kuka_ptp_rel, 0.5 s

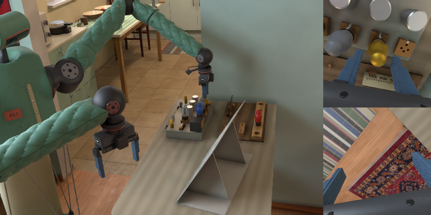R joints 89 17 -70 88 -92 110 -110, 797 68 330, 0 0 -100, 0 100 0, 110. L joints 39 125 -71 108 110 -58 19, 315 882 136, 1 1 -100, -60 80 0, 46. Torso joints 580. Base. Camera 1647 -378 972, -73 53 -44, 62 78 -8

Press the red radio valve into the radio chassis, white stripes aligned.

R: PTP_REL {A1 0.01, A2 -0.05, A3 -0.02, A4 -0.06, A5 -0.01, A6 0.01, A7 0.00}
L: PTP_REL {A1 -3.18, A2 -9.61, A3 10.36, A4 -13.68, A5 -0.43, A6 -8.99, A7 -2.23}
L: GRIP(50.4)
